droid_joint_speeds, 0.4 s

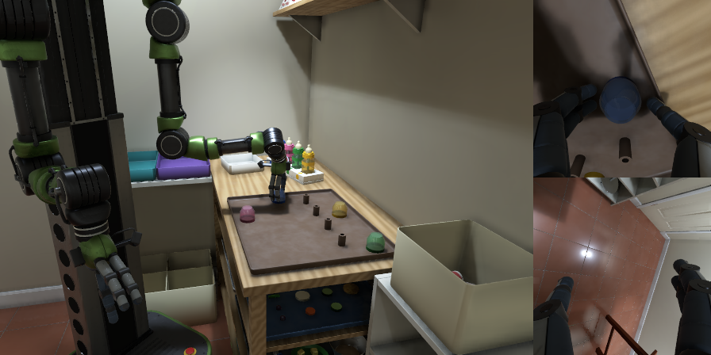R joints 14 -11 117 0 -103 0, 471 -320 907, 66 -17 -73, 71 -18 68, 126, tips 0 -75 146, 12 74 147, -12 74 147. L joints 38 -8 104 -36 -78 -114, 329 492 835, 0 0 -100, -21 98 0, 66, tips 0 42 145, 12 -41 147, -12 -41 147. Torso joints 696. Base. Camera 994 -642 1350, -51 80 -32, 84 54 0

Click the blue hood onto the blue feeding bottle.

[0.00, 0.00, 0.00, 0.00, 0.00, 0.00, 0.00, 0.000, 0.000, 0.000, 0.000, 0.000, 0.000, 0.000, 0.000, 0.000, 0.00, 0.00, 0.00, 0.00, 0.00, 0.00, 0.60, 0.000, -0.016, 0.000, 0.000, 0.015, 0.000, 0.000, 0.015, 0.000, 0.000, 0.000, 0.000, 0.000]
